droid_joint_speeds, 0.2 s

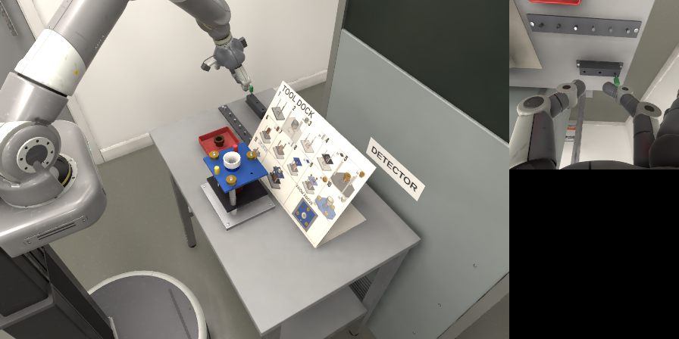R joints -29 54 5 79 -34 40 -52, 693 349 994, 30 0 -95, -2 100 0, 26, tips 0 -25 175, 30 124 157, 0 23 178, -30 125 157. Torso joints 915. Base. Camera 211 -651 1792, 31 58 -75, 88 -48 -1

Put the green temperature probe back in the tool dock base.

[0.27, 0.67, 0.50, -1.02, -0.17, 0.31, -1.37, 0.83, 0.000, 0.000, 0.000, 0.000, 0.000, 0.000, 0.000, 0.000, 0.000, 0.000, 0.000, 0.000, 0.000, 0.000, 0.000, 0.00]
